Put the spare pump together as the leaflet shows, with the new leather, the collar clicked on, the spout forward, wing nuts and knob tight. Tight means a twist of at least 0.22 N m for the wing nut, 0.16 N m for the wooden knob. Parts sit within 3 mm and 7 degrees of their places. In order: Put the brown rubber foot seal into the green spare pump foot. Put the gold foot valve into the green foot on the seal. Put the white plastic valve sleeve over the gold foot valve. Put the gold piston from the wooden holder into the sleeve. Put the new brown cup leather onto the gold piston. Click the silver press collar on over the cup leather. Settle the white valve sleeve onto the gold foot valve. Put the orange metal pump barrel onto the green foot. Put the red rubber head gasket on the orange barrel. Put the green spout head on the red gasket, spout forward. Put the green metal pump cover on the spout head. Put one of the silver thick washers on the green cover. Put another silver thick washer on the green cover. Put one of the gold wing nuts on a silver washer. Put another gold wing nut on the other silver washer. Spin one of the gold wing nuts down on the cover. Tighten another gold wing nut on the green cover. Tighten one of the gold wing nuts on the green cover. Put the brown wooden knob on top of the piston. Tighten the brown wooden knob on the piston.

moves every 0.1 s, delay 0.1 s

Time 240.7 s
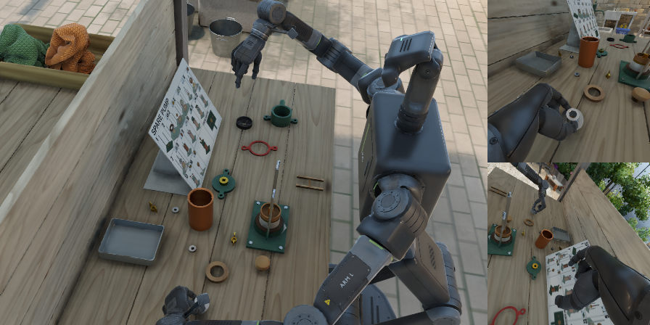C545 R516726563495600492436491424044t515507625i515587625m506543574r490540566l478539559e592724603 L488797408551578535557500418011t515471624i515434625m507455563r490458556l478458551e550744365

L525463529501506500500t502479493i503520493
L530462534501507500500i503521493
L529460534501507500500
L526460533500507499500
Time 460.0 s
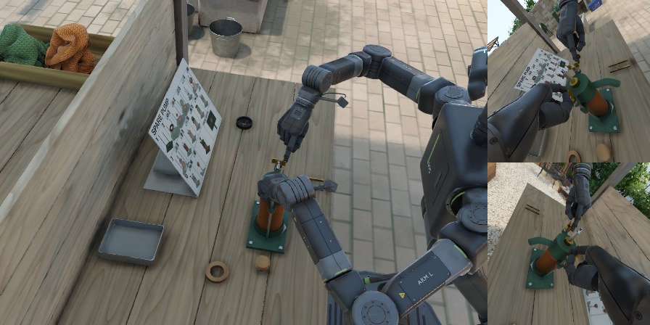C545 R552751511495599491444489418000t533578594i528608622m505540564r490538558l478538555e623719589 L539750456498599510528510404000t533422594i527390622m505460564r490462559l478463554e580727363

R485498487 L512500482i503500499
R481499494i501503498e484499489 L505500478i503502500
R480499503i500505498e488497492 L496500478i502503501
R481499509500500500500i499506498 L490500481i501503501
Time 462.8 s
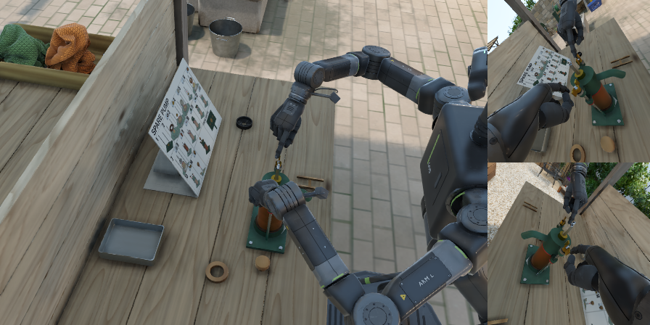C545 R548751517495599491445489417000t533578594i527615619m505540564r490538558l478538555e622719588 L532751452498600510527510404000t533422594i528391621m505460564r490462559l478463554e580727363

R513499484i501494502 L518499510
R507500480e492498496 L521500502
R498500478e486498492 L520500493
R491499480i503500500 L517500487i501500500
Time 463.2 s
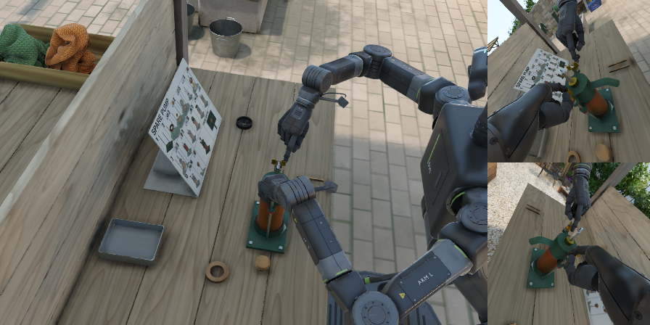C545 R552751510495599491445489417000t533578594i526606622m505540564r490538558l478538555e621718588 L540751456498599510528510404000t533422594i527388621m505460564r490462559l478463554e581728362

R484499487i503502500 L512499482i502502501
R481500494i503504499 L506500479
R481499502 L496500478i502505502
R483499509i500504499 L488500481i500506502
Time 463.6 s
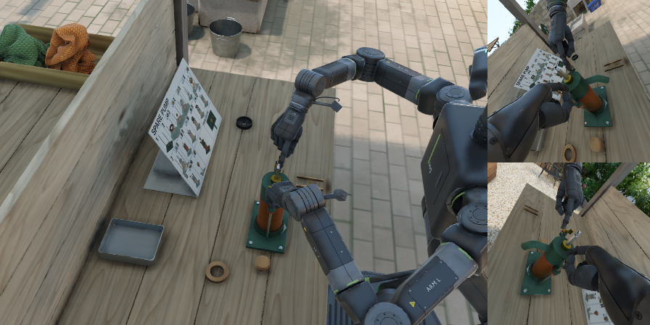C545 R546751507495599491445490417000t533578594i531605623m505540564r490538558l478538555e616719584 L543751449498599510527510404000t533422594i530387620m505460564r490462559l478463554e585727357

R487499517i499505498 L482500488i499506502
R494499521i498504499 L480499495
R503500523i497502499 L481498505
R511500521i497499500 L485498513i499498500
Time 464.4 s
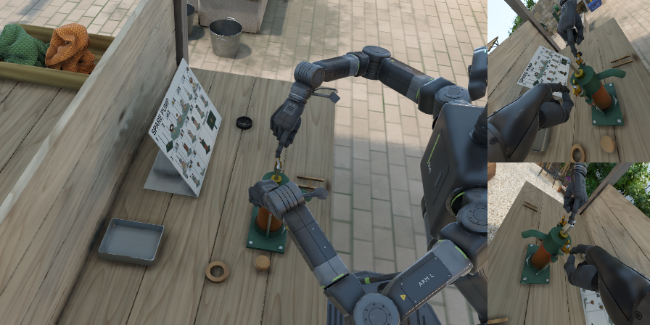C545 R548751518495599491445489417000t533578594i527614620m505540564r490538558l478538555e622719588 L532751452498599510527510404000t533422594i529391622m505460564r490462559l478463554e581728363

R513499483i501495502 L518499510e500498499
R507500479i502495502e492497496 L521499503
R499500478 L520499493
R492499481i503500500 L518500487i502500500
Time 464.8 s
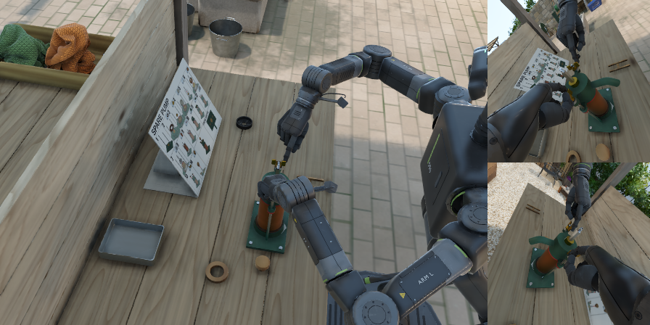C545 R552752512495599491444490418000t533578594i526607623m505540564r490538558l478538555e623719589 L539751456498600510528510404000t533422594i527390621m505460564r490462559l478463554e580727363

R485499486i503501499 L512500482i503501501
R481499492i503502499 L506500479
R480499501i501504499 L496500479
R481498509i500505498 L488499481i500505502
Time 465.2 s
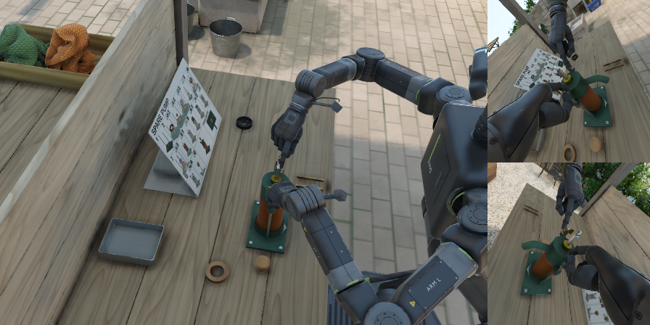C545 R546752507495599491445490417000t533578594i531604623m505540564r490538558l478538555e615719584 L542751448498599510527510404000t533422594i531387620m505460564r490462559l478463554e586727356

R486499516i499506498 L482499488i499506502
R493499520i499505498 L480499496i498504502
R503500522i498503499 L481499506i498502501
R511500521i497500500 L485499513i498500500
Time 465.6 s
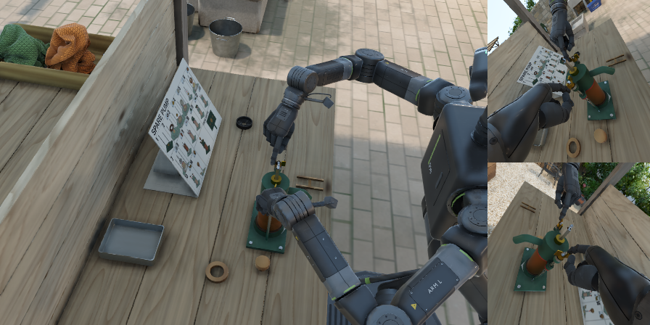C545 R542751512495599491445490417000t533578594i532613620m505540564r490538558l478538555e615719584 L536751445498599510527510404000t533422594i530392622m505460564r490462559l478463554e585727357

R518500515i496499501 L492498518i499499499
R521500508i497495502 L499498519i500498499
R520500497i498494503 L508499517
R515499488i500495502 L514499512
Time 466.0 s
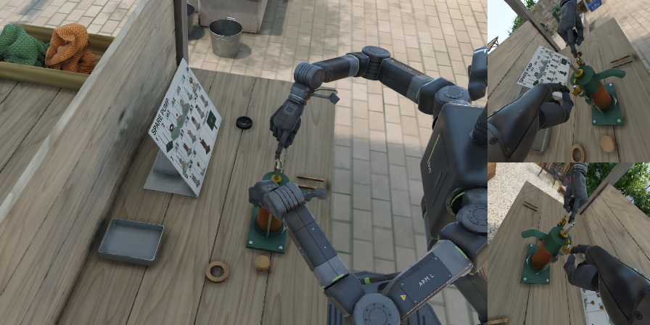C545 R548752517495599491445489417000t533578594i527614619m505540564r490538558l478538555e622719588 L532751452498600510527510404000t533422594i529391622m505460564r490462559l478463554e581727363

R509499488i501495502 L511499505
hold
Ri502498501 L501499499
Ri503499500
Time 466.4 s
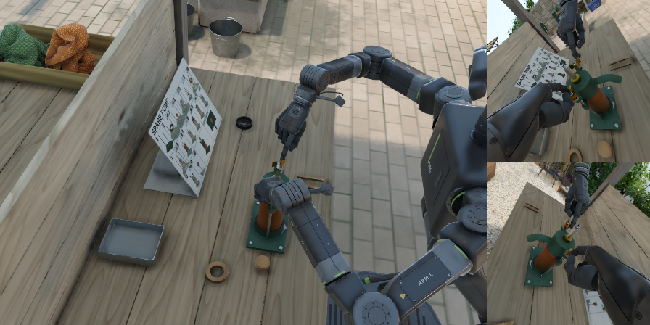C545 R551752515495599491444489418000t533578594i525608622m505540564r490538558l478538555e623719589 L535751454498599510527510404000t533422594i529391621m505460564r490462559l478463554e580728363

Ri503500500
Ri504501500
R501498499i504501500 L501498499
R500491501i505502499 L500492497
R499483503i505502499 L499484494
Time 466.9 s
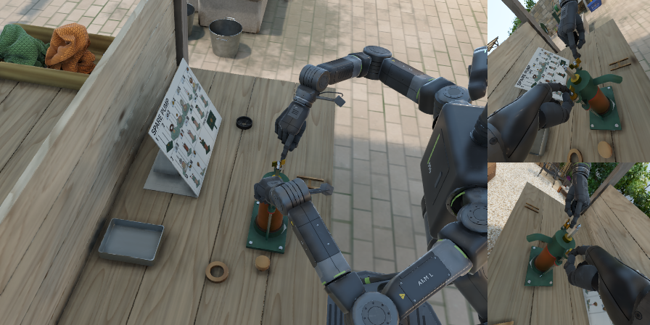C545 R551752515495599491444490418000t533578594i527608622m505540564r490538558l478538555e623719589 L536751455498599510527510404000t533422594i529391621m505460564r490462559l478463554e580727363

R503474508i504503499e502487503 L502477489
R508471511 L505474486e502486491
R510472512i499500500 L506474486
R508477509i498500500 L504477488
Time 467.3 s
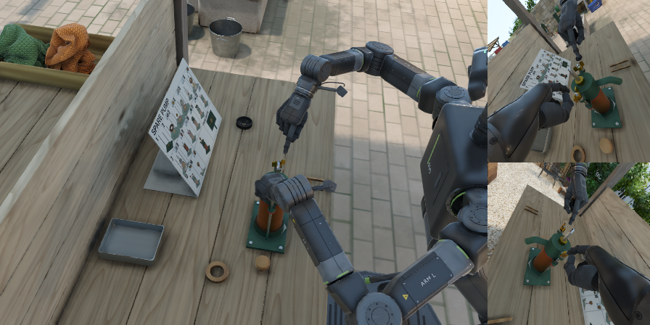C545 R552742518495599491445489417000t533578594i532610621m505540564r490538558l478538555e625715590 L536742450498599510527510404000t533422594i529391621m505460564r490462559l478463554e581723360

R504485505i498500500 L502485493
L501494497
Ri499500500
R501499500
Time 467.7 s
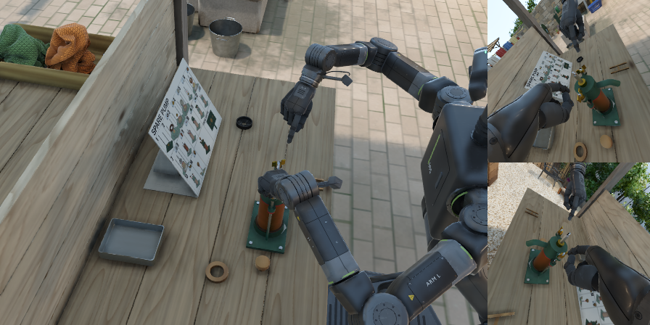C545 R554737520495599491445489417000t533578594i529610621m505540564r490538558l478538555e626713591 L537737448498599510527510404000t533422594i529391621m505460564r490462559l478463554e581721360

hold
hold
hold
L501499500
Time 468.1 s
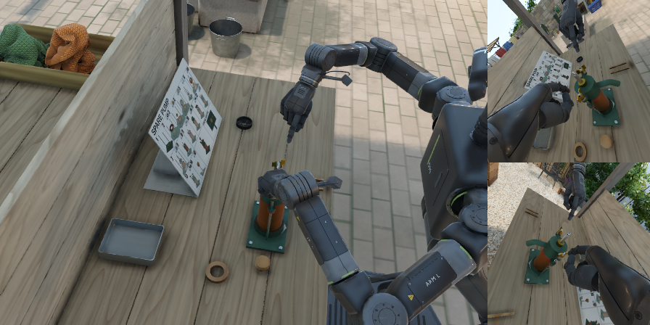C545 R554737520495599491445490417000t533578594i529610621m505540564r490538558l478538555e626713591 L537737448498599510527510404000t533422594i529391621m505460564r490462559l478463554e581721360

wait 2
L497505505
L493513511
L491523512
L493527510
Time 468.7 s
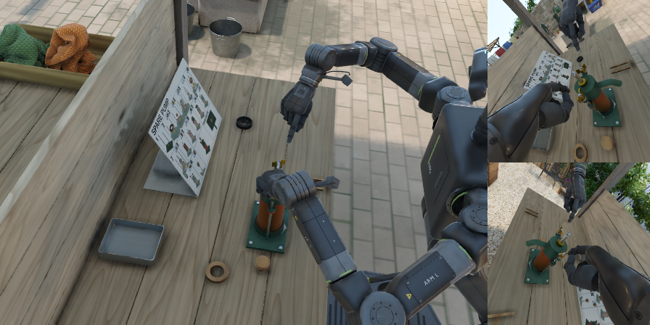C545 R554737520495599491445490417000t533578594i529610621m505540564r490538558l478538555e626713591 L535740450498599510527510404000t533422594i529391621m505460564r490462559l478463554e580722362

L497525504
L501520500
L504511501
L505504506
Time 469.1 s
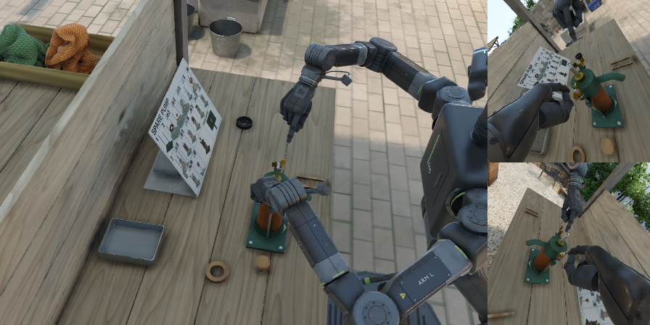C545 R554737520495599491445490417000t533578594i529610621m505540564r490538558l478538555e626713591 L533751452498600510527510404000t533422594i529391621m505460564r490462559l478463554e580727363

L506499509
L509498508
L511498505
L512498501
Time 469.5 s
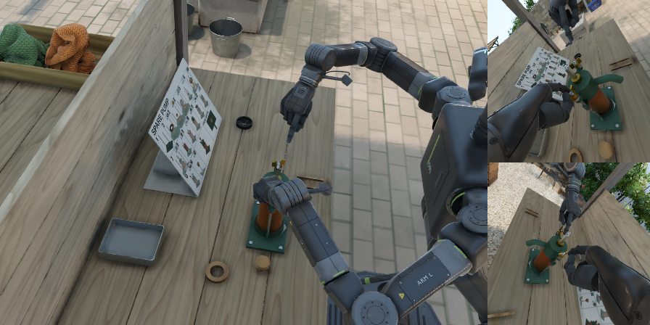C545 R554737520495599491445490417000t533578594i529610621m505540564r490538558l478538555e626713591 L536751455498599510527510404000t533422594i529391621m505460564r490462559l478463554e580728364

L512499497
L513499495i501500500
L513499493
L512499491i502502501
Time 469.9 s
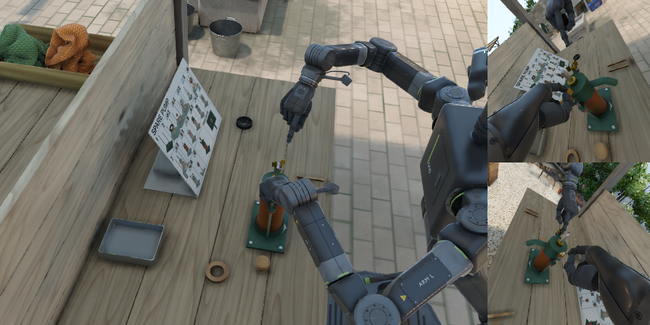C545 R553737520495599491445490417000t533578594i529610621m505540564r490538558l478538555e626713591 L540751455498599510528510404000t533422594i527388621m505460564r490462559l478463554e582728361

L508499488
L504499487i502505502
L499499486i501505502
L496499487i500505502
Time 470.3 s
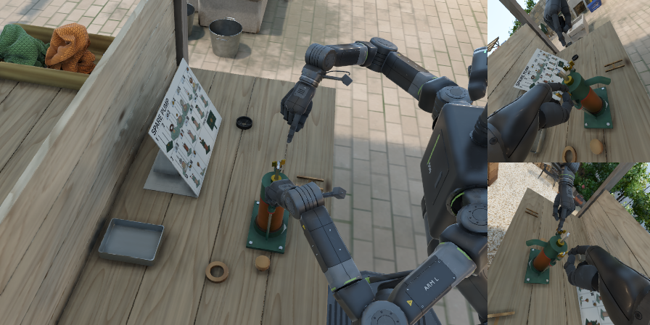C545 R554737520495599491445489417000t533578594i529610621m505540564r490538558l478538555e626713591 L543751451498599510527510404000t533422594i530387620m505460564r490462559l478463554e584728358

L493500488i499505502e503496495
L492500490i498505502
L490500494i497505502
L489500497i497504501
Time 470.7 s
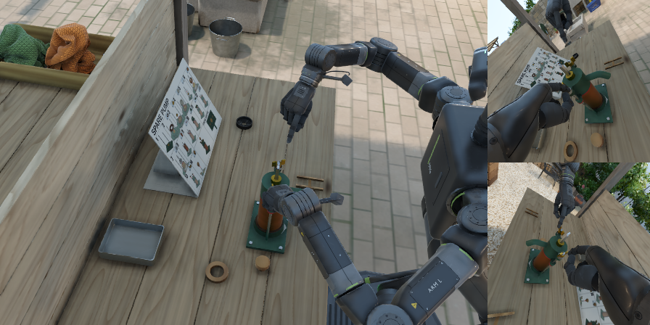C545 R554737520495599491445489417000t533578594i529610621m505540564r490538558l478538555e626713591 L540751447498599510527510404000t533422594i531391622m505460564r490462559l478463554e585727356

L488499501
L489499503i497501500
L490498506
L493498509i498498499
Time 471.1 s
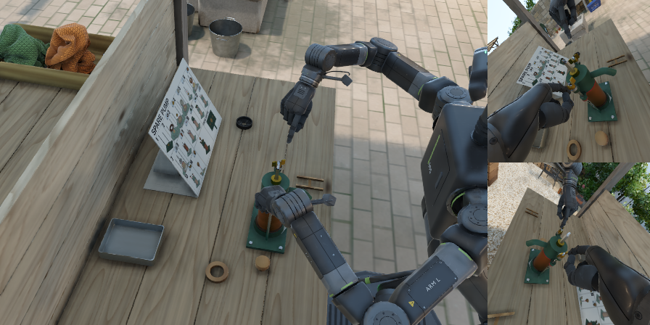C545 R554737520495599491445490417000t533578594i529610621m505540564r490538558l478538555e626713591 L535751447498599510527510404000t533422594i529395623m505460564r490462559l478463554e584727358

L496499511i499495499
L498499512i500494498
L501499512i500494498
L504498512i501494498
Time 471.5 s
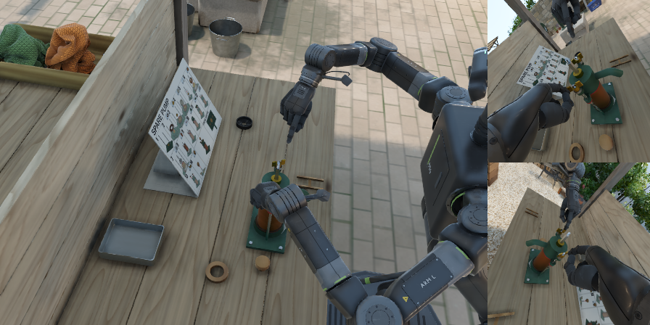C545 R554737520495599491445490417000t533578594i529610621m505540564r490538558l478538555e626713591 L533751451498600510527510404000t533422594i527394623m505460564r490462559l478463554e581727363

L507498510i501495498
L509498509i501495498
L511499506i502495498
L513499504
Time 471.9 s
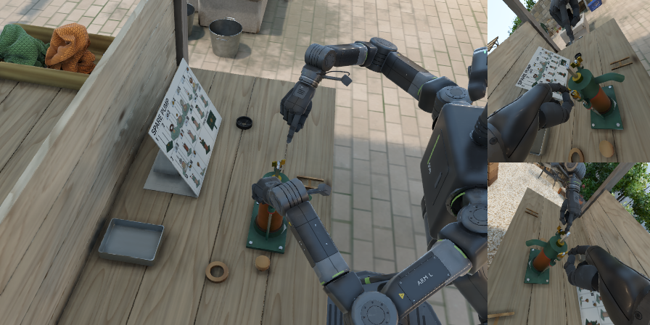C545 R553737520495599491445490417000t533578594i529610621m505540564r490538558l478538555e626713591 L534751455498600510527510404000t533422594i527392622m505460564r490462559l478463554e580727364

L514499500i503496499
L514499498
L512499495i503500500
L510499492i504502500
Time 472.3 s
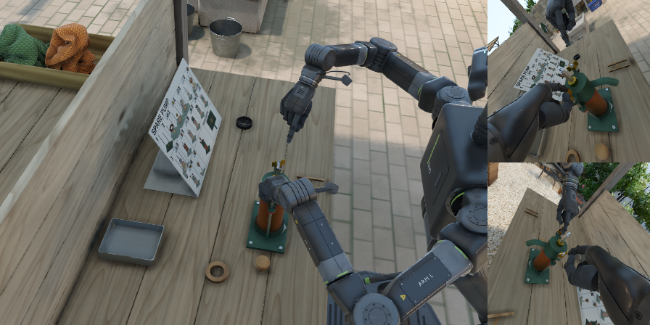C545 R554737520495599491445490417000t533578594i529610621m505540564r490538558l478538555e626713591 L539751455498599510528510404000t533422594i527386620m505460564r490462559l478463554e581728362

L507499489i503503501
L505500488i503503501
L502500487
L499500486i501504502
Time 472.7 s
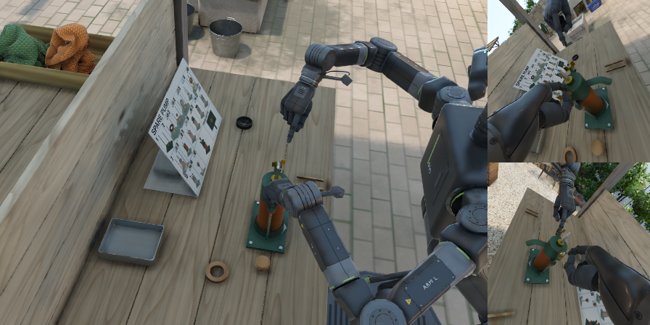C545 R554737520495599491445489417000t533578594i529610621m505540564r490538558l478538555e626713591 L542751452498599510528510404000t533422594i530385619m505460564r490462559l478463554e583728359

L496500488i499505502
L493500491i498506502
L494500495i498507503
Li497506503
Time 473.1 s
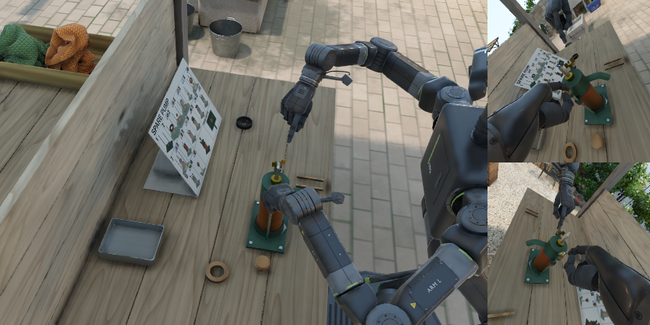C545 R554737520495599491445489417000t533578594i529610621m505540564r490538558l478538555e626713591 L541751448498599510527510404000t533422594i532386619m505460564r490462559l478463554e585727357

Li497505502
Li496506502
Li496505502
Li496503501
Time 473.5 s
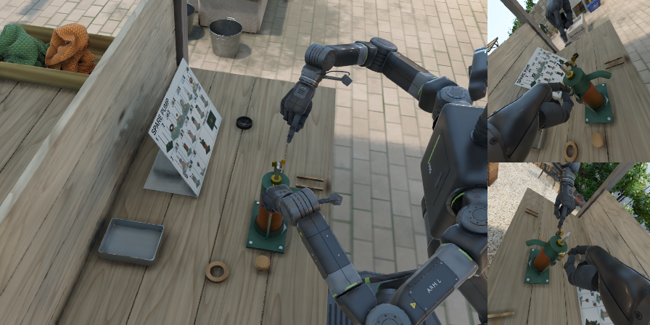C545 R554737520495599491445489417000t533578594i529610621m505540564r490538558l478538555e626713591 L540752448498599510527510404000t533422594i531391621m505460564r490462559l478463554e585727357

hold
Li497500500
Li498500500
hold
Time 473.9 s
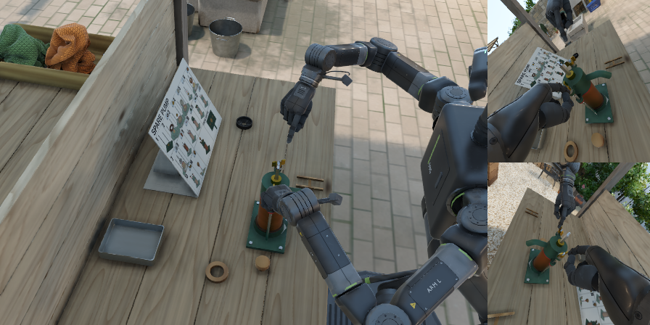C545 R554737520495599491445489417000t533578594i529610621m505540564r490538558l478538555e626713591 L540752448498599510527510404000t533422594i528393622m505460564r490462559l478463554e585727357

Li498499500
L501496500
L503489501i499498500
L505481500
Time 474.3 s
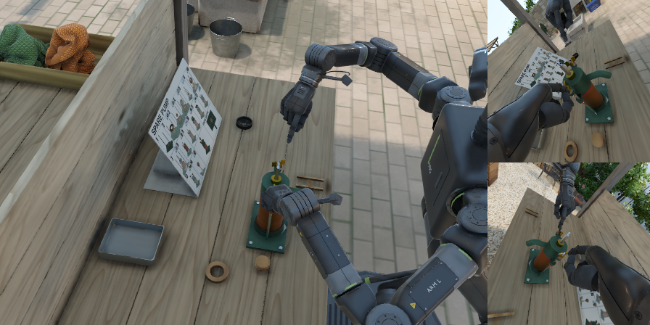C545 R554737520495599491445490417000t533578594i529610621m505540564r490538558l478538555e626713591 L540751448498600510527510404000t533422594i528393622m505460564r490462559l478463554e585727357

L505475493i500497499e501485494
L505473486i501499499e504485491
L504473485
L504478489i501500500
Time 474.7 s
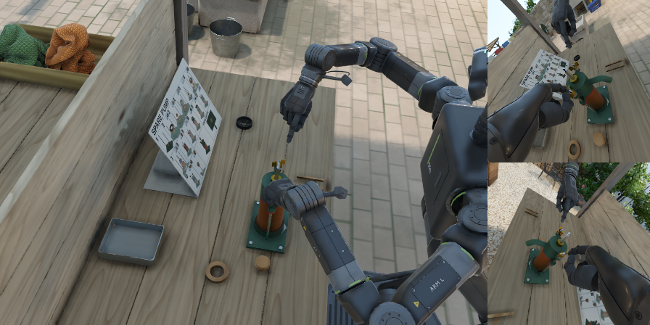C545 R553737520495599491445489417000t533578594i529610621m505540564r490538558l478538555e626713591 L541743445498599510527510404000t533422594i527390622m505460564r490462559l478463554e585723355

L502488494
hold
L501499500
hold
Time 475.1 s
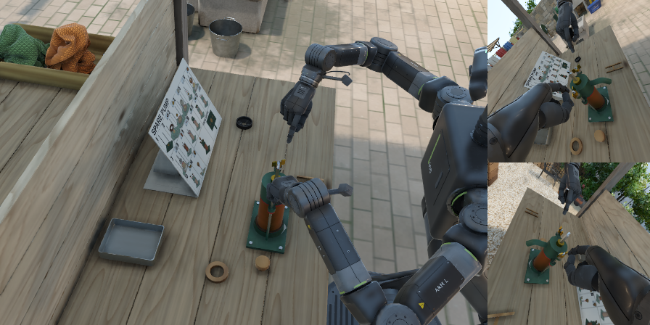C545 R554737520495599491445490417000t533578594i529610621m505540564r490538558l478538555e626713591 L542737442498599510527510404000t533422594i528390622m505460564r490462559l478463554e586721354

hold
Lt500504505i499500500
Lt498522520i495501501m500499502r500500501
Lt491555532i491503502m501499505r500500502l500499501
Lt487579523i490504502m501499507r500499505l501500501
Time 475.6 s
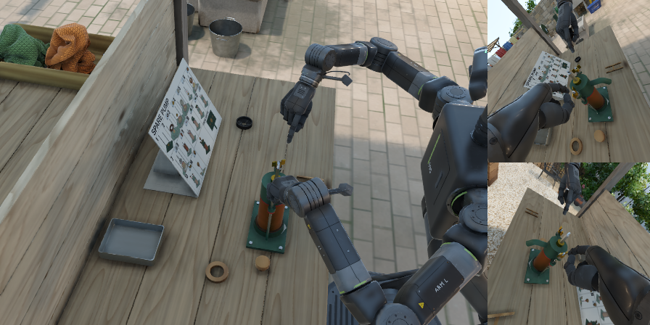C545 R554737520495599491445490417000t533578594i529610621m505540564r490538558l478538555e626713591 L542737442498599510527510404000t533428602i527390622m505460565r490462559l478463554e586721354

Lt485566508i492504501m501499506l501499504
Lt490540496m500498505l501499503
hold
Lr500499501l500500501
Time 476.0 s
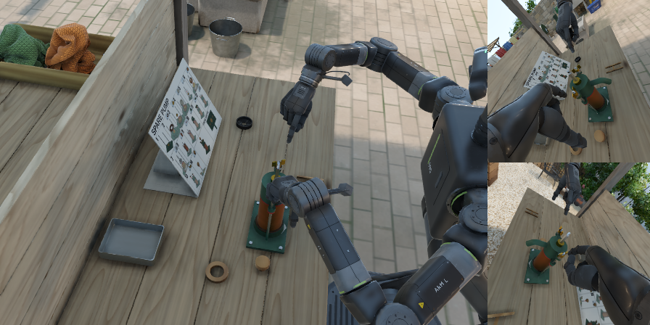C545 R554737520495599491445490417000t533578594i529610621m505540564r490538558l478538555e626713591 L542737443498599510527510404065t517506625i516395624m506458572r490461564l479462558e586721354

Lm500499501l500500501
Lr500499501
Lr500499501
Lr500499501
R502498504 L501496501500499499500t500489502i500511502
R504495513500502500500 L500490505500495498500t500484502i500516502r500500501
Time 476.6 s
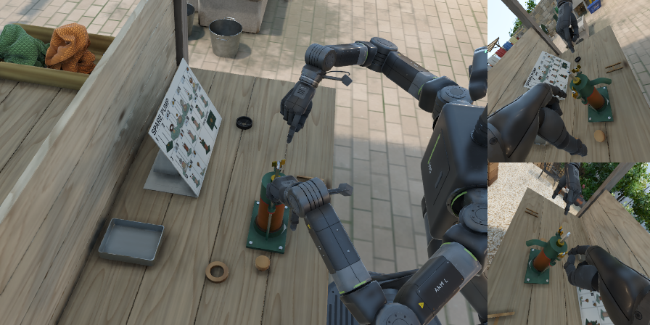C545 R554737520495599491445490417000t533578594i529610621m505540564r490538558l478538555e626713591 L542737442498599510527510404072t516512623i515395624m506456574r490460565l478462559e586721354

R507491523500503500500 L499484511501491498500t500484501i500516501
R511488533501504500500 L497479517501488497500t500488500i500512500
R512486540501504499500 L496478522501486496500t500489500i500512500
R512484546501504499500 L494482528501484495500t500486500i500512500
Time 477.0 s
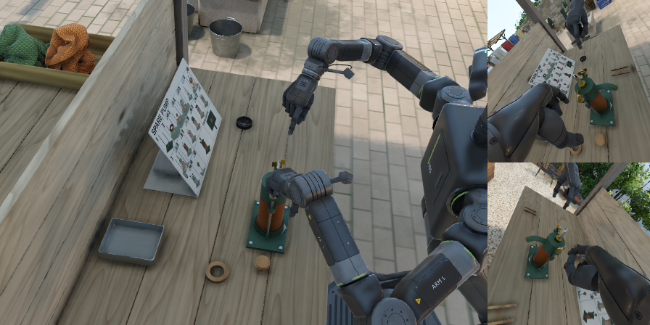C545 R556734531495600492441490420000t533578594i529610621m505540564r490538558l478538555e634712595 L541731447501599511540510409042t516493624i515415625m506456574r490460566l478462559e581717359

R511485547500504500500 L493491532501483496500t500487500i500512500
R510486544500503500500 L493502534502482497500t500490500i500512500
R510487538501503499500 L494509533502482498500t500491500i500511500
R508489529501503499500 L497514530502484498500t500491500i500505500
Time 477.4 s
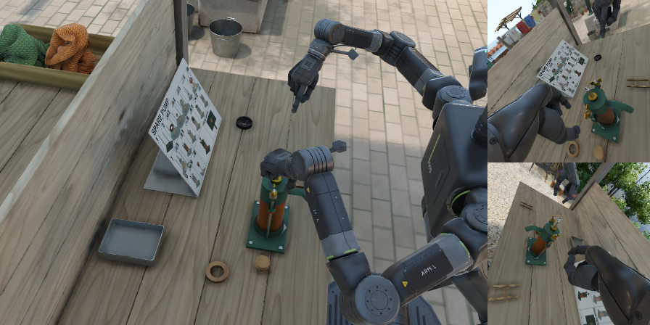C545 R560729547495600492438490423000t533578594i529610621m505540564r490538558l478538555e642710597 L538728459504599513559508419022t516479625i515429626m506456574r490460566l478462559e576715367

R506492520501503500500 L498517523502488499500t500499499i500503499
R504496509 L500522509502493499500t500489497i501513496m500500498r500499498l501499499e499508504
R502497502e503496501 L501521498501497500500t499498500i499501500m500501500r500499500l500499501
L501512494t500492499i501505499m500500499r500500499l500499500
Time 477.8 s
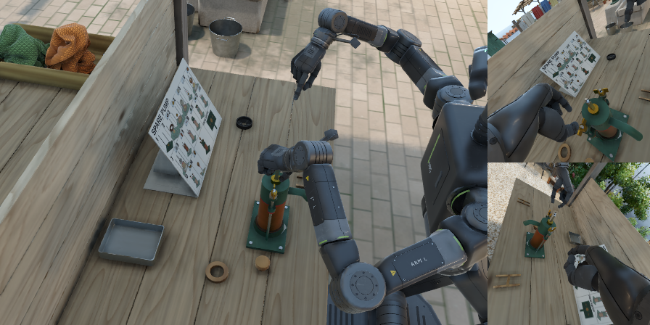C545 R562726557495600493435491425000t533578594i529610621m505540564r490538558l478538555e646709598 L537735469504599516572508431010t516472624i516438624m506456574r490460566l479461559e573718373

Lt500504501i499494502m500500501r500500501l500500501
Lt500502501
Lr500500501
hold
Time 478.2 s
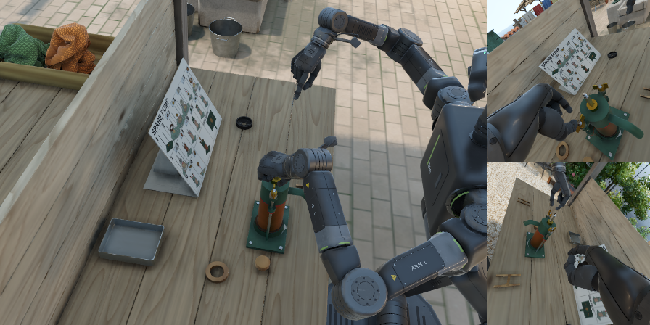C545 R562726557495600493435491425000t533578594i529610621m505540564r490538558l478538555e647708599 L537739468503599516572509432009t515470624i515436625m506457574r490459566l479461560e573719372

hold
R501499497
L501499498
R501499497
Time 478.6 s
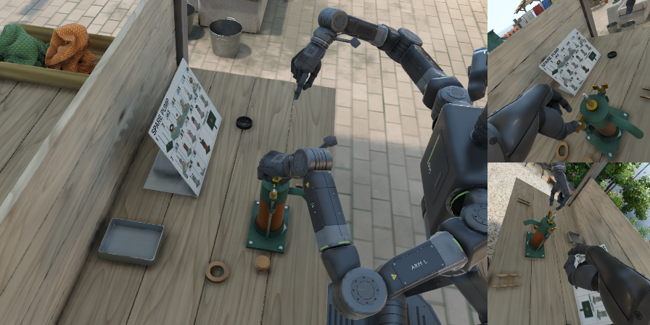C545 R562726557495600493435491425000t533578594i529610621m505540564r490538558l478538555e646709599 L537739468503599516572509432009t515470625i515436625m506457574r490460566l479461560e573719372

hold
hold
hold
L501506498
L501514497
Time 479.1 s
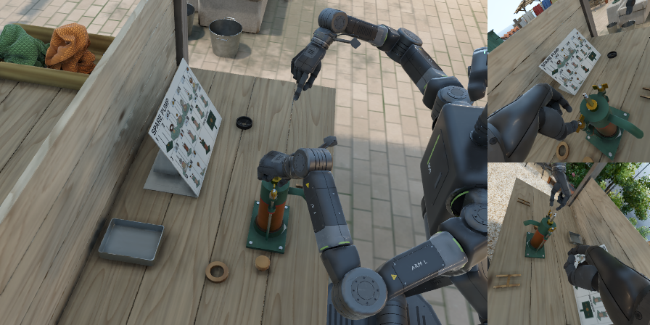C545 R562726556495600493435491425000t533578594i529610621m505540564r490538558l478538555e646709599 L537739468503599516572509432009t515470625i515436625m506457574r490460566l479461560e573719372

L501519497
L501518498
L501516499
L500512499
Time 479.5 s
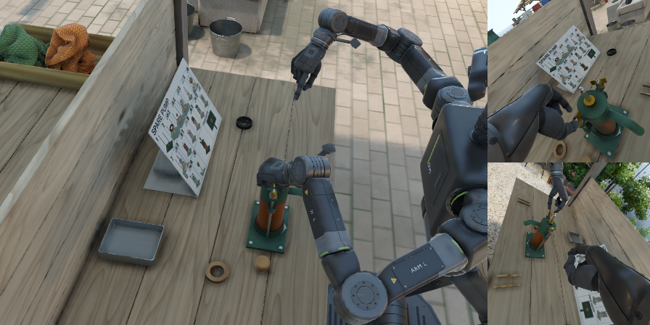C545 R562726556495600493435491425000t533578594i529610621m505540564r490538558l478538555e646709599 L537745468504599516572509432009t515470625i515436625m506457574r490460566l479461560e574723371

L501506499
hold
L501499499
hold
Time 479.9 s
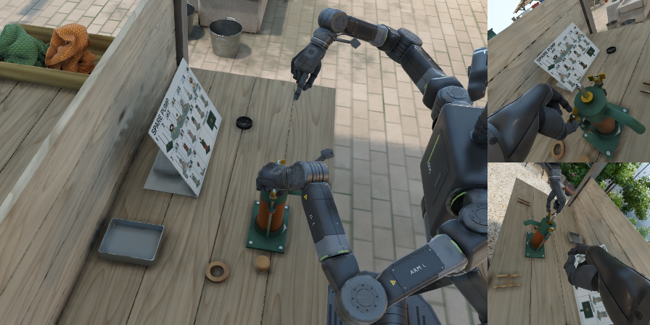C545 R562726556495600493435491425000t533578594i529610621m505540564r490538558l478538555e646709599 L537749468503599516572509432009t515470625i515436625m506457574r490460566l479461560e575725370

hold
L501499498500514502500
L500499498501528504500
L500499498502536506500
L500499498502536506500
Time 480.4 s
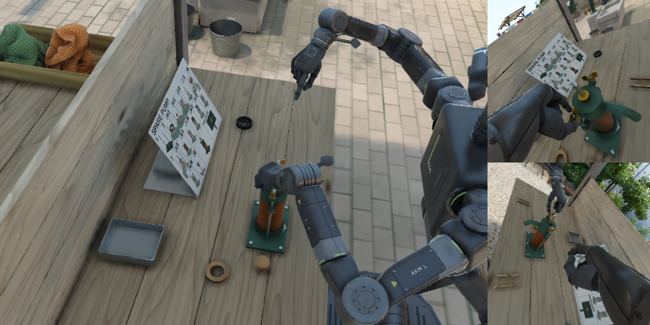C545 R562726556495600493435491425000t533578594i529610621m505540564r490538558l478538555e646709599 L537749467504599515553511416010t516471625i515436625m506457574r490460566l479461560e576725370

L500499498501537506500
L500499499501535505500
L500499499501523504500t497500500
Lt497501499
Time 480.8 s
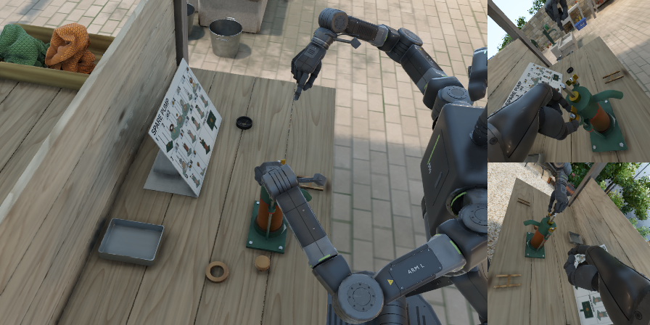C545 R562726556495600493435491425000t533578594i529610621m505540564r490538558l478538555e646709599 L537749467504599515507515401010t517471625i515436626m506456574r490460566l479461560e574727373

Lt496500499
hold
Lt496500500
L500499499500505500500
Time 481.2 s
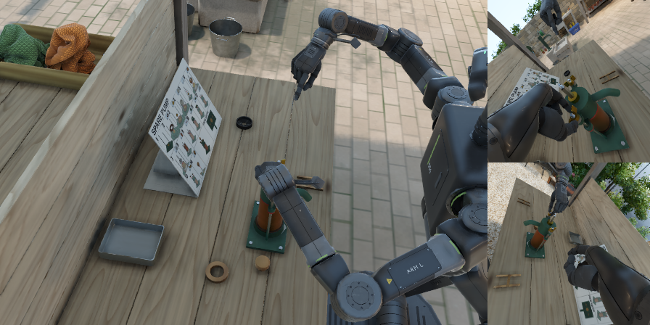C545 R562726556495600493435491425000t533578594i529610621m505540564r490538558l478538555e646709599 L537749467503599515503515401010t516471624i515436626m506456574r490460566l479461560e574727374

L500499499500515502500
L500499499501522503500e494497514
L500499498501524504500t497500500
L500499498501525504500
